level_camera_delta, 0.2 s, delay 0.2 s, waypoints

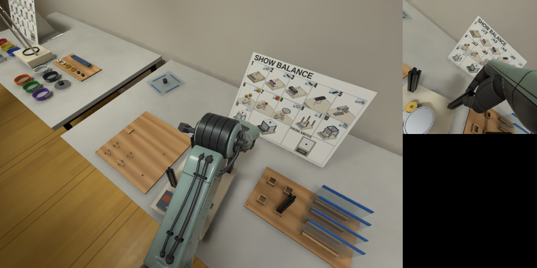R 84 503 317, 2 100 0, 59 -1 80, 0, tips 20 42 148, 22 66 149, 8 54 76, -13 52 68. Base. Camera 661, -2 79 61, 100 3 0

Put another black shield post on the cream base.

R499502502500500500500t501508498i501491497m500500500r500499500 B500500500
